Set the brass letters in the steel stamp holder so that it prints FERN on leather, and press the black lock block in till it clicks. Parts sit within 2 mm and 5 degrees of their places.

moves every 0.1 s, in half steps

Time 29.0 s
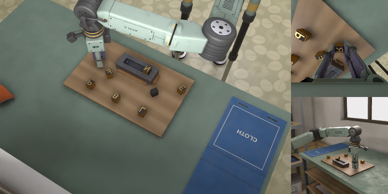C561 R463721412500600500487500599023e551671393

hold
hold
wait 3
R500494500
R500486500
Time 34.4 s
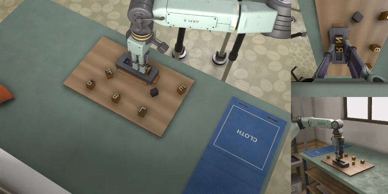C561 R500712401500600500449500414023e590650395

R500506500
R501508502
R501506502
R502504499
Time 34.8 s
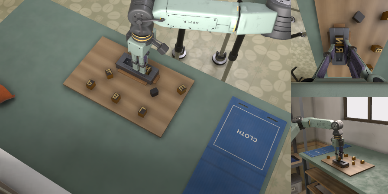C561 R500713402500600500449500414023e590650395

R500502500
hold
hold
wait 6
R503500500
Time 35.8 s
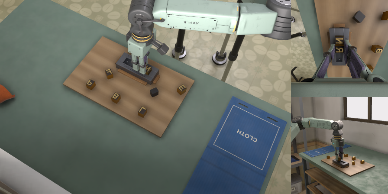C561 R500714402500600500449500414023e590651395

R503502500
R500502500
R500504500
R500504500
